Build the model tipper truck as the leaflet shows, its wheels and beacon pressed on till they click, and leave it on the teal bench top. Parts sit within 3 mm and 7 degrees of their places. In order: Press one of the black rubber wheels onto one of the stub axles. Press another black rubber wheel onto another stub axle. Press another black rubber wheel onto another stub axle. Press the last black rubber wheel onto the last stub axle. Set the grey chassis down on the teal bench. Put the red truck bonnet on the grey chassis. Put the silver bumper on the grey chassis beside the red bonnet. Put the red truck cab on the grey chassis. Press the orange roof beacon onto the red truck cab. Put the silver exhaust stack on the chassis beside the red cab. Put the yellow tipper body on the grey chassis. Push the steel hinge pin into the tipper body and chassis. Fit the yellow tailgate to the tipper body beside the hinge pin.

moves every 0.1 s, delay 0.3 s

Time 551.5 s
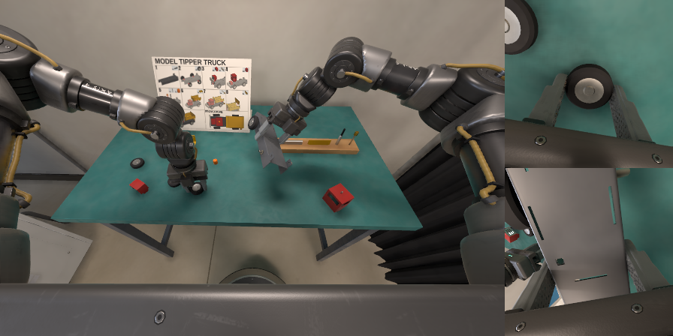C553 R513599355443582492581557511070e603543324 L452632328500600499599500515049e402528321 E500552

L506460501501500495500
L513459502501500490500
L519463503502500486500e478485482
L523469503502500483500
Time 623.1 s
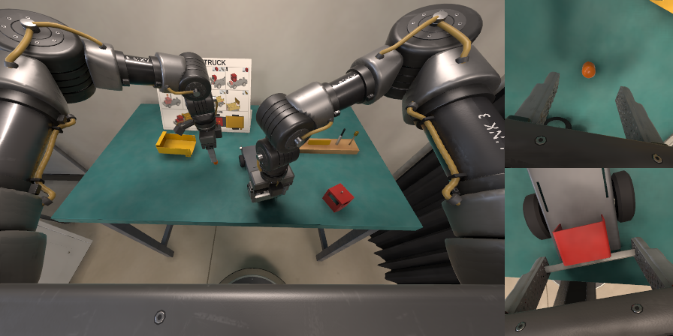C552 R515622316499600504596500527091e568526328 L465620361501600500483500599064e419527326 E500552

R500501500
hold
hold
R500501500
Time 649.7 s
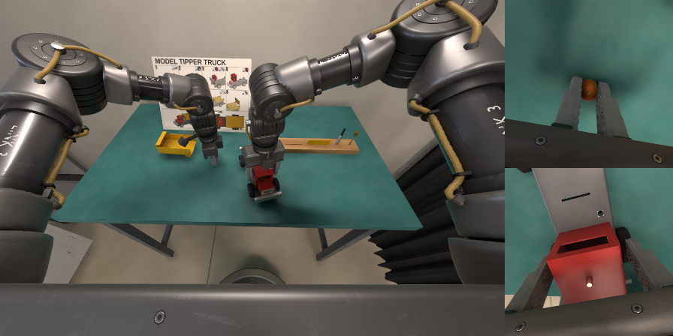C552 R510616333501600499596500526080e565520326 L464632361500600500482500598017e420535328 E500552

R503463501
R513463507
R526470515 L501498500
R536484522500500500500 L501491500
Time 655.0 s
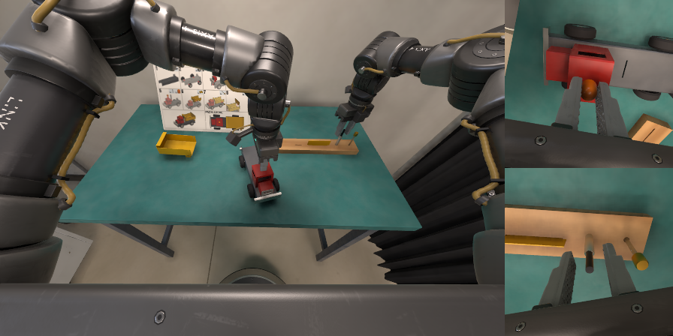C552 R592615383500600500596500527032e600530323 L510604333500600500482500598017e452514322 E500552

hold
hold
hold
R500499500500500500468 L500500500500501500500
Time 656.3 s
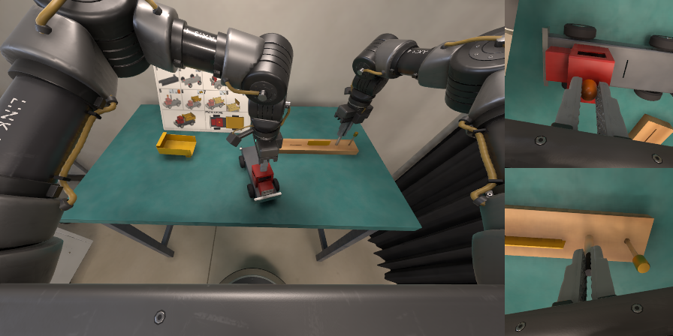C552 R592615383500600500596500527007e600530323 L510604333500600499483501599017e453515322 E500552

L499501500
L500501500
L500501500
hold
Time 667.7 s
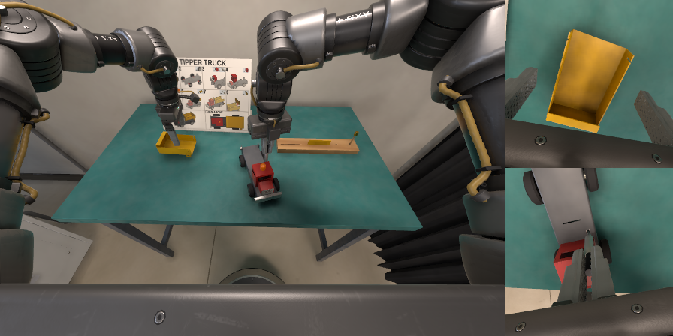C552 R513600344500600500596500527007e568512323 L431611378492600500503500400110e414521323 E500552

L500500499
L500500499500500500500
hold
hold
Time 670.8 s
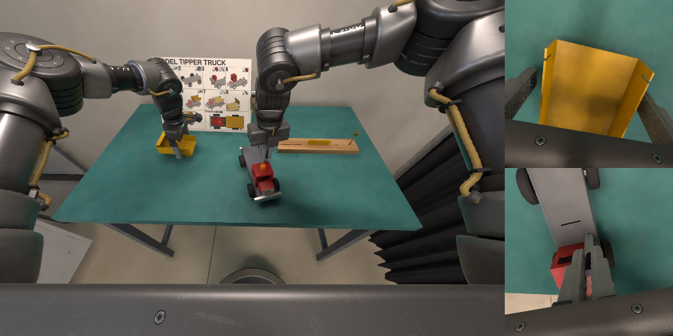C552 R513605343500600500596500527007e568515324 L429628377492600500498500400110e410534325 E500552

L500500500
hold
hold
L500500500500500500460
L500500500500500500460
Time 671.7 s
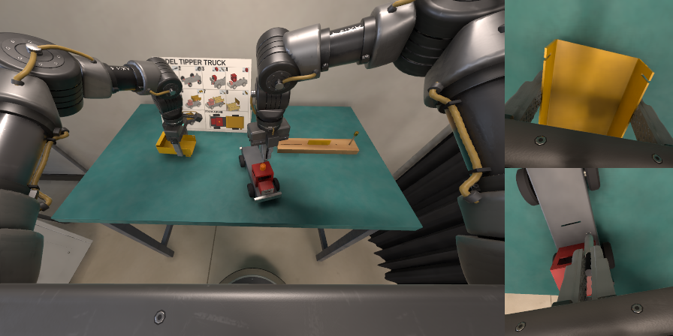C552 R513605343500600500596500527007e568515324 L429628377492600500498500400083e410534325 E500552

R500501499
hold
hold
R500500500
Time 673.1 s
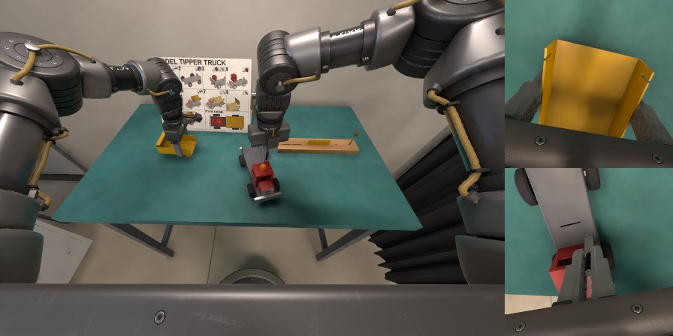C552 R513606343500600500596500527007e568515324 L429628377492600500497500400083e410534325 E500552

hold
R500502499
R500503499
R500503499
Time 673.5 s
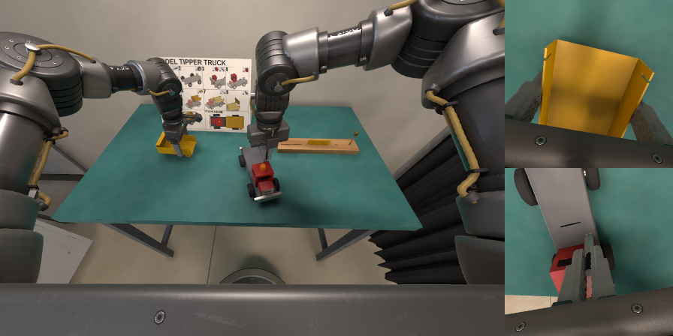C552 R513606343501600500596499527007e568516324 L429628377492600500497500400083e410534325 E500552

R500502500
R500502501
R500502501
R500502500
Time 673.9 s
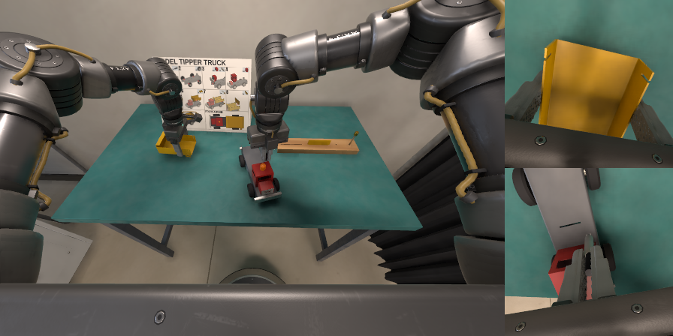C552 R513607343501600500596499527007e567516325 L429628377492600500497500400083e410534325 E500552

R500502500
R500502500
hold
R500501500
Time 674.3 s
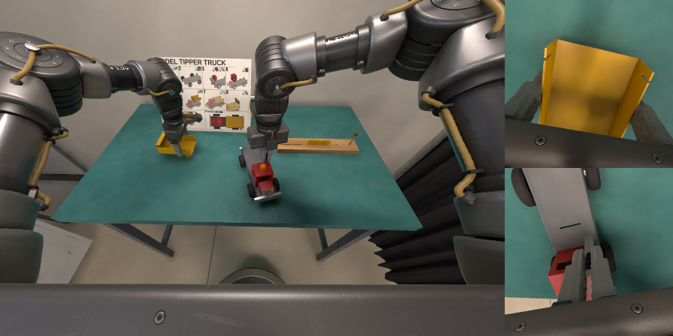C552 R513608343501600500596499527007e567517325 L429628377492600500497500400083e410534325 E500552

R500501500
R500502500
hold
hold
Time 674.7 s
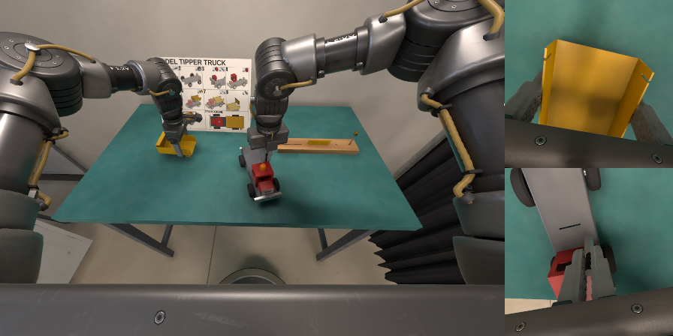C552 R513609343501600500596499527007e567517325 L429628377492600500497500400083e410534325 E500552

hold
R500500500500500500529
hold
hold
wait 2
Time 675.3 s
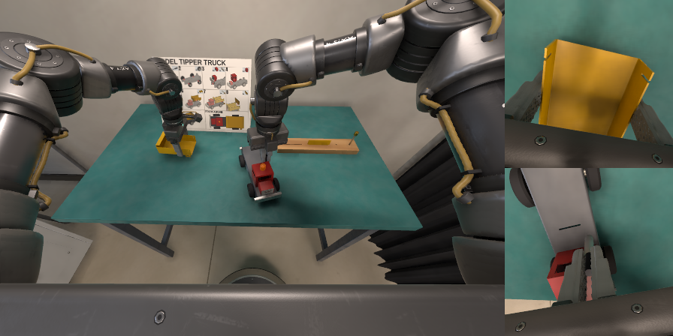C552 R513609343501600500596499527008e567518325 L429628377492600500497500400083e410534325 E500552

hold
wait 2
R500497500 L501495500
R500493501 L501489500
R500489501 L501482500
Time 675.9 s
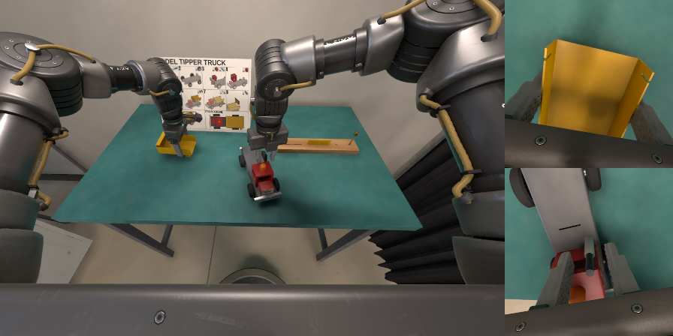C552 R513609343501600500596499527036e567518325 L429628377492600500497500400083e410534325 E500552

R500487501 L501479499500499500500
R500483500 L502473499500498500500
R501479501 L504469499500496500500
R507477503502501500500 L509472497500492500500
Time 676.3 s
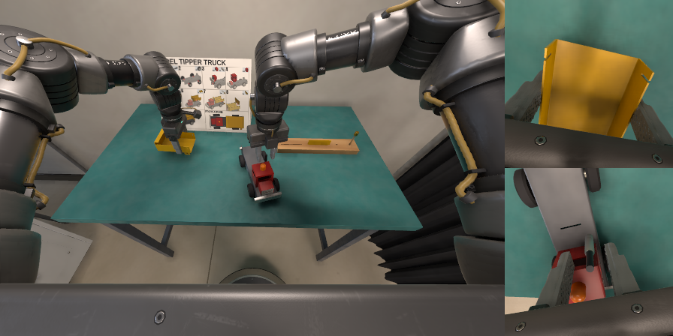C552 R513605343501600500596499527036e567515324 L429622377492600500498500400083e410530324 E500552

R516479506504503500500 L514478496500487500500
R525487508507504500500 L517485497500483500500
R531496509509504500500 L518490498500483500500
R534501510509504500500 L518495497500483500500e510495501
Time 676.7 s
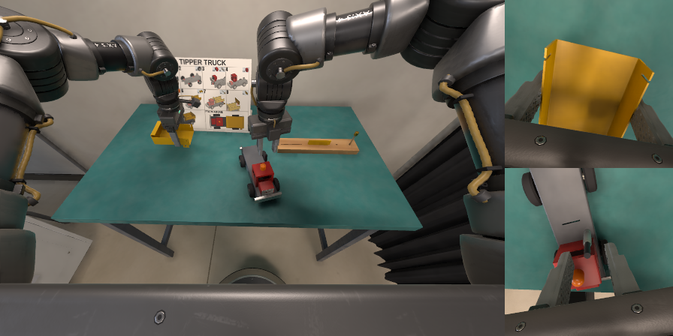C552 R516597345501600502597499525036e571510322 L432612376493600500509500400083e412524323 E500552

R536501511509505500500 L518497497501483500500
R536501510510505500500 L517497497501483500500e509494500
R535501509510505500500 L516497496501483499500e509494500
R534501509510505500500 L516496496501483499500
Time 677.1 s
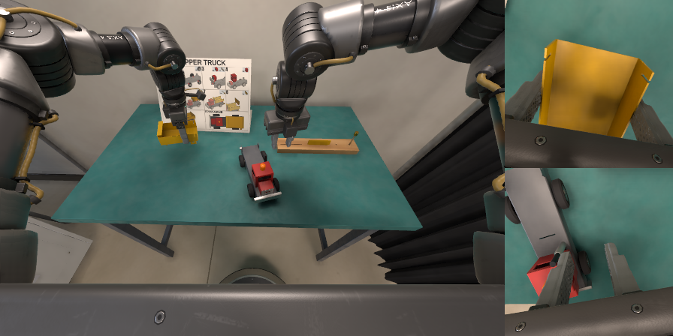C553 R528597349501599514598496519036e583509320 L439609375493600499532501405083e416523324 E500552

R534501509510505501500e529499490 L517496496501483499500
R534502510510505500500 L517497496500484500500e509498501
R534502510510505500500 L517498497500483500500e512496501
R534502511510505500500 L516498497500483500500
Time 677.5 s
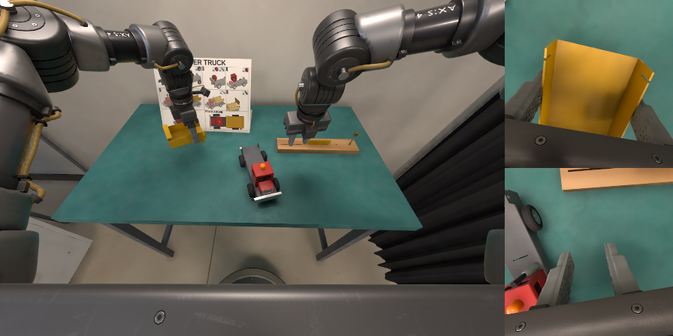C552 R542597353502596528599495511036e595509317 L446608374495600499554502416083e418521324 E500552

R534501511510505500500 L516498497500483500500
R535501510509505500500 L517498496501483500500
R535500510509505500500 L517497496501483499500e508497500
R535500510510505500500 L517497496501483499500
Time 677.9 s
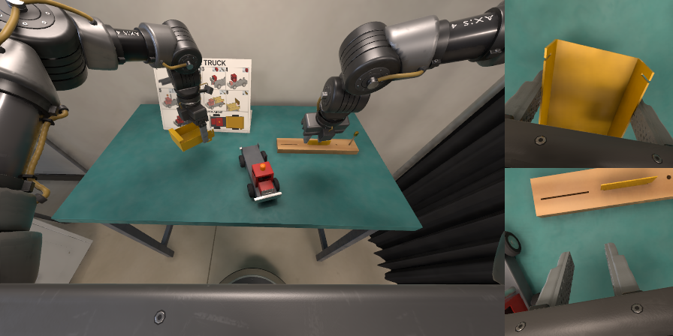C552 R555598357504591541600494504036e606511313 L452607373495600497572502431083e422521325 E500552

R535501509510505500500 L517497496500484500500e510496500
R535501509510505500500 L517497496500484500500
R535501510510505500500 L517497497500483500500e511496500
R536501509510505500500 L517497498501483499500e510496499
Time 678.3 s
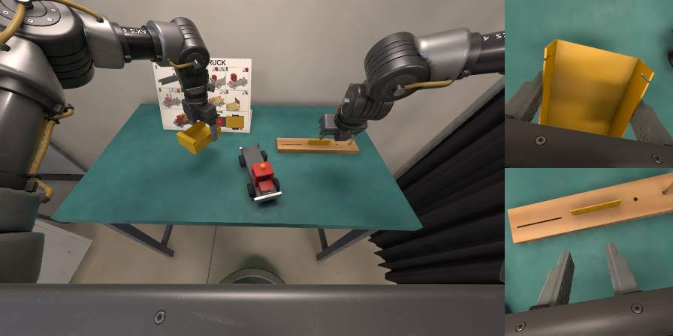C552 R569598361507585552600494496036e617514308 L459606371496600498586502449083e426520325 E500552

R536501509510505500500 L517496497501483499500
R534500508510505501500 L517496496500483500500
R532499509509505500500 L517497496500483500500e512497500
R529499508508504500500 L517497497500483500500
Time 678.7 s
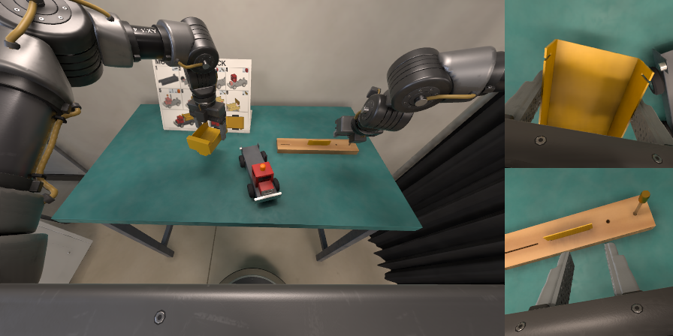C553 R583598365510578562599496489036e628520302 L466605370498600498596501471083e430519325 E500552

R526500507507504500500 L517497497501483499500e510496499
R523500506507503500500e515510486 L518497497501483499500
R520500507506503500500 L519497496501483499500
R516501507505502500500 L522498496500483500500e515500500
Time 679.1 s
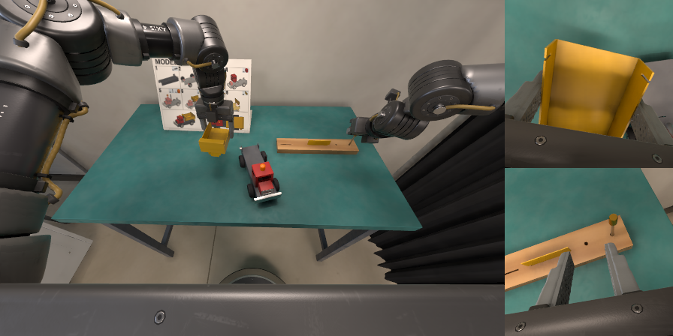C552 R595599369514571570598498482036e637525296 L473604369499600498600501494083e434519325 E500552

R513505507503502500500 L525500496500484500500
R510507507503501500500 L529502497500487500500e525501499
R508508507 L530503499500491500500
R505507506 L529503501500495500500
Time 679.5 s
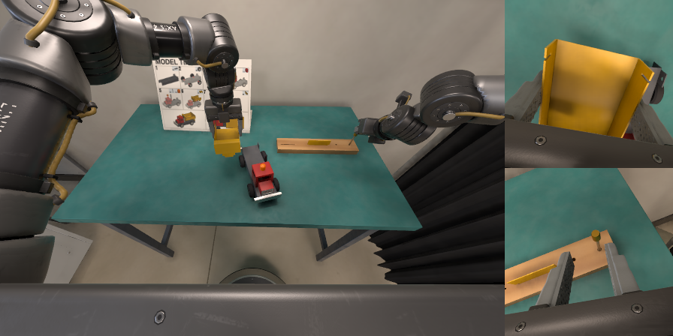C552 R602600372516566574598499479036e641529292 L482604368500600498598501518083e440519325 E500552

R502505506 L525502501
R501505505 L520503500
R500506505 L516504500
R500505504 L513504499
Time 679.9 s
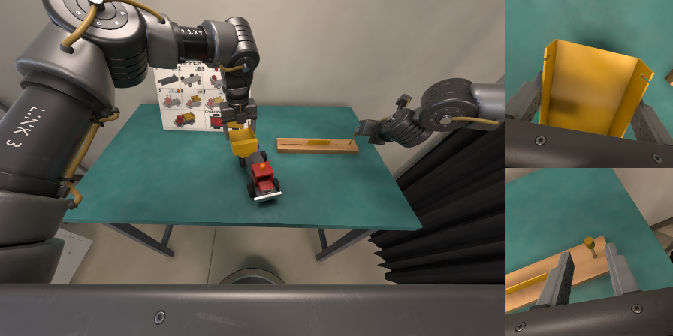C552 R605602374517565575598500478036e642532292 L493605368499600498596501527083e451521325 E500552

R500504504 L511504499
R500503503 L509504498
R500504502 L506504497
R500503502 L503503496
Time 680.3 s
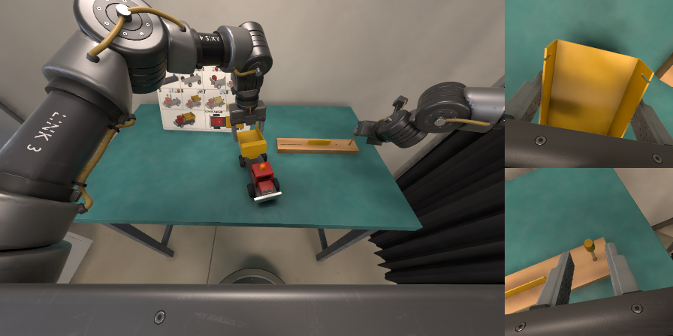C552 R605604376517564575598500478036e642533292 L499606368500600498596501526083e457523324 E500552

R500503502 L501503496
L500502498
L500501499
hold
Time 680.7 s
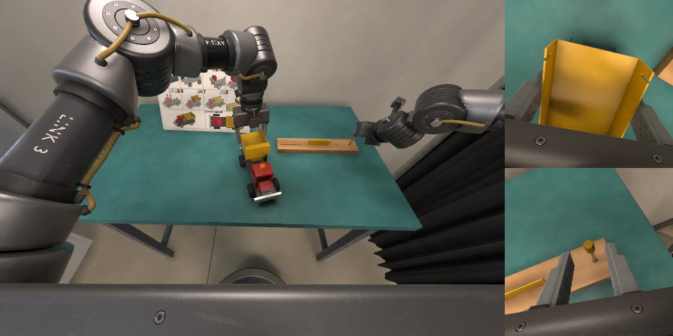C552 R605606377517565575598500479036e642534293 L501608367500600499596501526083e458524324 E500552

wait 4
R500499499
hold
hold
hold
R500502502500501500494 L500500499500499500500
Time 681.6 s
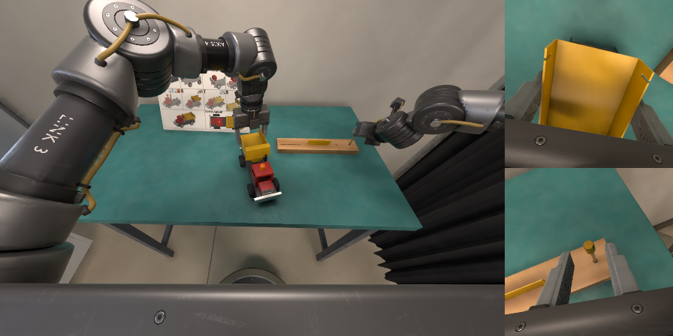C552 R605606377517565575598500479036e642534293 L501608366500600498596501526083e458524324 E500552

R500504504 L500501499
R500505506 L500502499
R501506507501500500500 L500502499500500499500
R502506507 L500501498
R502505506 L500501498
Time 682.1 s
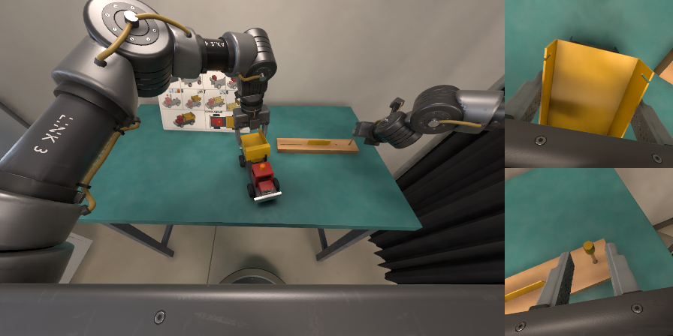C552 R605607378517564574597500478030e641535294 L501609366500600499596501527083e457524325 E500552

R501505506 L500501498
R500505505 L500501499501500500500
R501505505 L500501499
R500503504 L500501499
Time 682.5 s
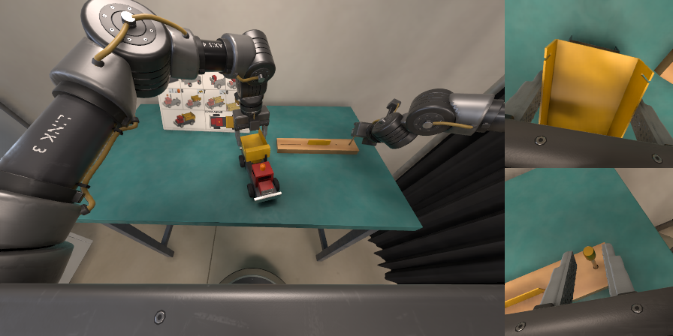C552 R606609381517564575597500478030e641537295 L501610366500600499596500527083e456525325 E500552

R501503504
R501503503 L500500499
R501503502 L500500499
R500502502 L501501499
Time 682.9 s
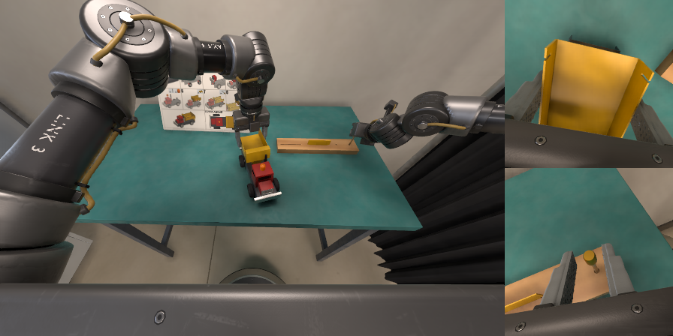C552 R606611383517564575597500478030e640538296 L501610365500600500596500527083e456525325 E500552

R500502502
R500501502
hold
hold
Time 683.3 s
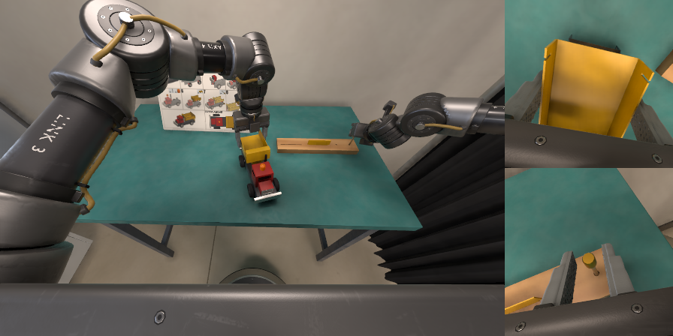C552 R606612384517564575597500478030e640539296 L501610365500600500596500527083e456525325 E500552

hold
R500500500500500500470
hold
hold
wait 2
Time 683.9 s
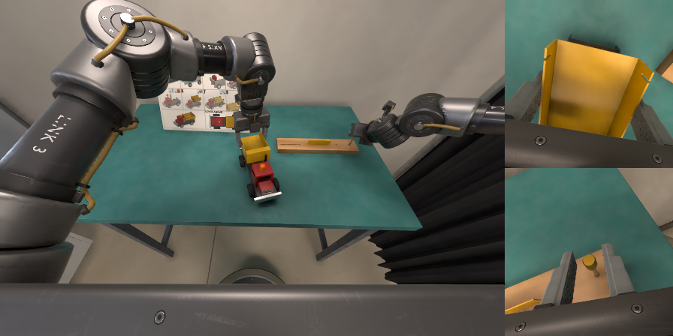C552 R607612385517564575597500478030e640539297 L501610365500600500596500527083e456525325 E500552

hold
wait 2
R500497499
R500495499
R500493499
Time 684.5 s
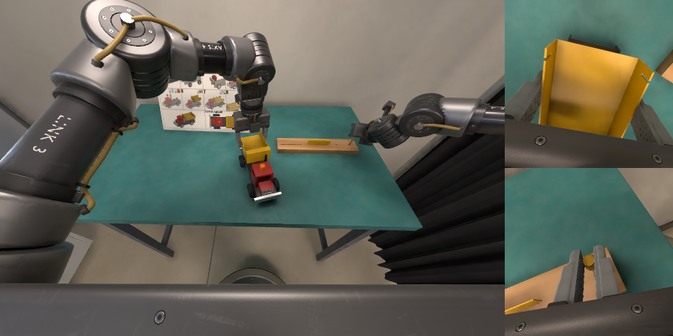C552 R607613385517564575597500478013e640539297 L501610365500600500596500527083e456525325 E500552

R500492499
R500490500e499491499
R500487500
R500485500
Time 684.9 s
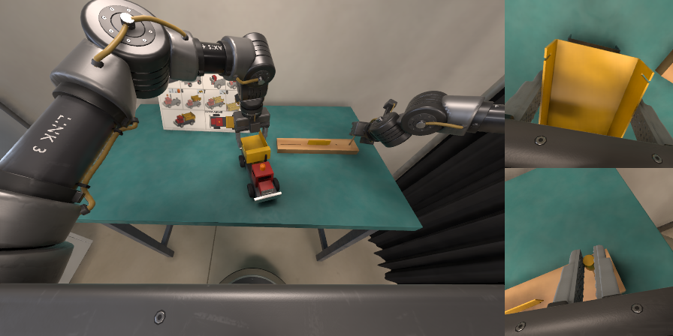C553 R607610384517564575597500478013e640538296 L501611365500600500596500527083e456525325 E500552

R499484499
R496482500498502502500
R491483499495504504500
R484489499492506508500
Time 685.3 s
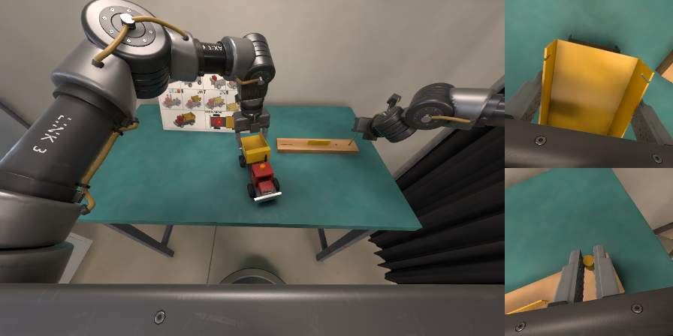C552 R607605385517564575597500478013e640535295 L501611365500600500596500527083e456525325 E500552

R480496498489507510500
R479501498487509512500
R479502498487509512500
R479502497487509512500
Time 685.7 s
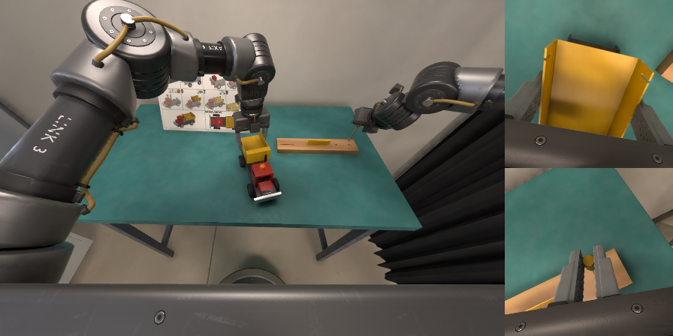C552 R602601384515572567595507471013e635529299 L501611365500600500596500527083e456525325 E500552

R478501497487509512500
R477501497487509513500
R477502497487509513500e481495513
R477503498487509512500
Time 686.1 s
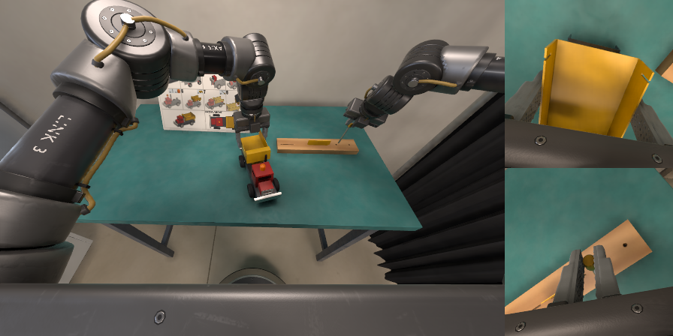C552 R593602383510585551589516457013e628527306 L501611365500600500596500527083e456525325 E500552

R476502498487509512500
R476501498487509512500
R476501498487509513500
R476501498487509513500
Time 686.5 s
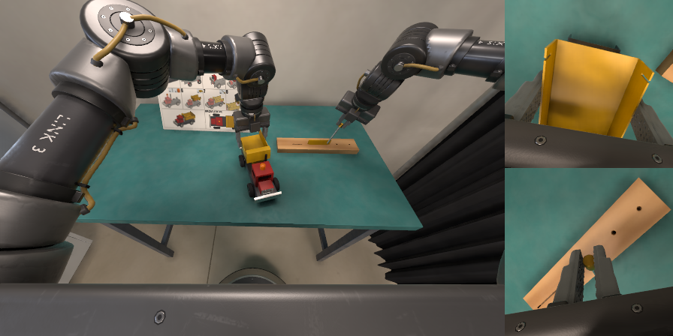C553 R584602382500594534579521443013e620525311 L501610365500600500596500527083e456525325 E500552

R476501498488509513500
R475502498487509512500
R473503498487509512500
R471507499487509512500
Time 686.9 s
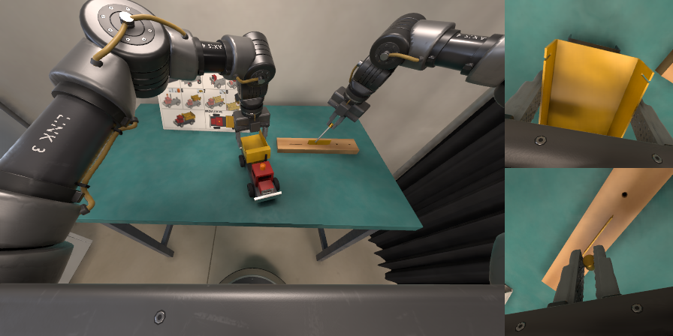C552 R574602381486597518567523429013e614527316 L501610365500600500596500527083e456525325 E500552

R471510500488509512500
R470512501488509513500
R469511501487509513500e479513512
R469511501487509513500
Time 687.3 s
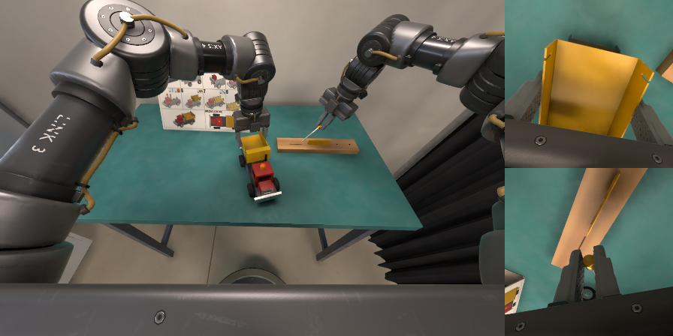C552 R563605381472596503554519418013e606531321 L501610365500600500596500527083e456525325 E500552

R469510501488509512500
R470510501488509512500
R470509501488508512500
R473510500489507511500
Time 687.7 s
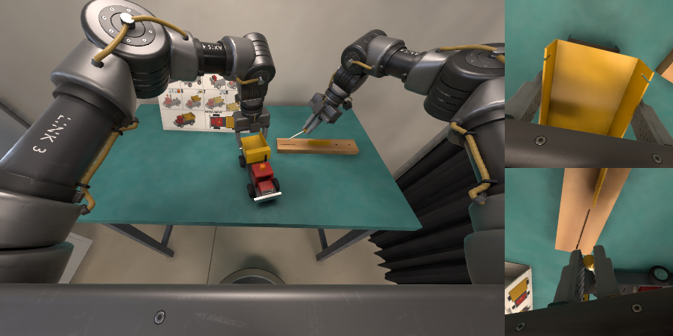C552 R551610381455589491540512409013e597538326 L501611365500600500596500527083e456525325 E500552

R476510500491506509500
R482511499494505506500
R487512498496503504500
R491511498
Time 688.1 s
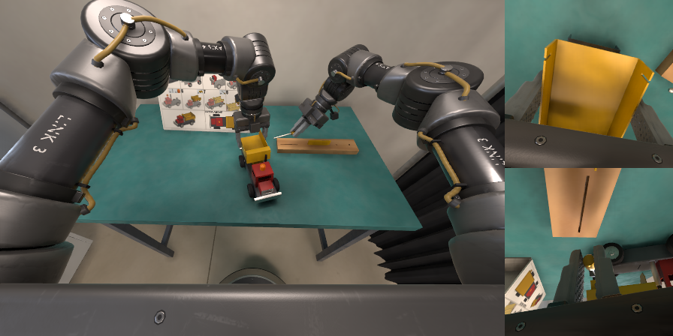C553 R540614382441579484530502405013e588546329 L501611365500600500596500527083e456525325 E500552

R493510498
R495508498
R496508498
R497506499
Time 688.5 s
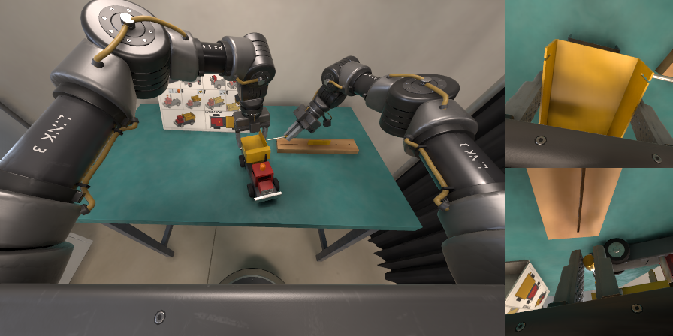C553 R536618381438577482527500404013e586550330 L501611365500600500596500527083e456525325 E500552

R497505499
hold
R499501499
hold
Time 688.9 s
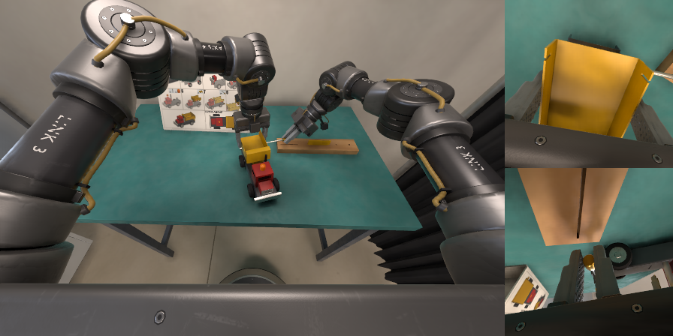C552 R534621381438577482527500404013e586552330 L501611365500600500596500527083e456525325 E500552

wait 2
L499500499
L499501499
L499502500
L500502500
L500502500
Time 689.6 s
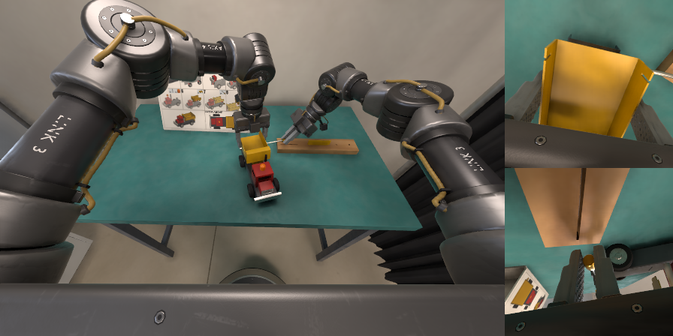C552 R534622380438577482527500404013e586553330 L501611365500600500596500527083e455525325 E500552

hold
L500501499
hold
L500501499
